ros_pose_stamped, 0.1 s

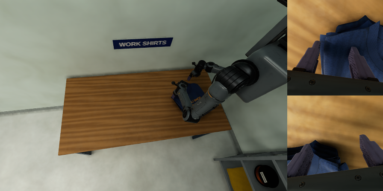R 361 -145 107, 0 0 -100, -1 -100 0, 94. L 275 135 92, 0 0 -100, -1 -100 0, 58. Base. Camera -27 792 1271, 35 -28 -89, -50 -86 8
right_pose: {position: {x: 0.3611, y: -0.1452, z: 0.1073}, orientation: {x: -1.000, y: 0.004, z: 0.000, w: 0.000}}
right_gripper: {position: 0.0937}
left_pose: {position: {x: 0.2749, y: 0.1351, z: 0.0920}, orientation: {x: -1.000, y: 0.003, z: -0.001, w: 0.002}}
left_gripper: {position: 0.0576}
base: {forward: 0.0000, left: 0.0000, turn_left: 0.000}

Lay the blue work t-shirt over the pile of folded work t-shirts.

right_pose: {position: {x: 0.3611, y: -0.1454, z: 0.1073}, orientation: {x: -1.000, y: 0.005, z: 0.000, w: 0.001}}
left_pose: {position: {x: 0.2753, y: 0.1354, z: 0.0835}, orientation: {x: -1.000, y: 0.003, z: -0.001, w: 0.001}}
base: {forward: 0.0001, left: 0.0000, turn_left: 0.000}
